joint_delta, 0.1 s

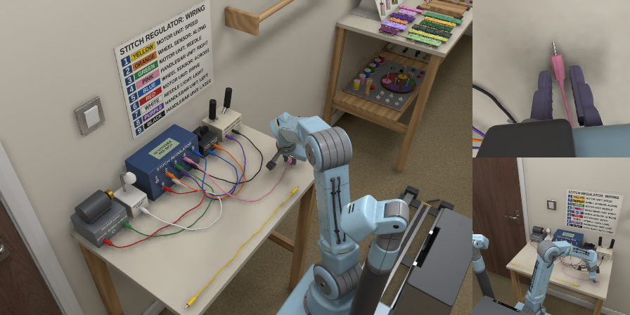R joints 19 13 -17 112 -26 50 40, 413 -290 872, 5 -30 -95, -99 -16 0, 20. Torso joints 310. Base. Camera -134 749 1939, 44 -59 -67, -80 -59 -1

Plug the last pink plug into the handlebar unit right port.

R502504500504503490502500 B500500500
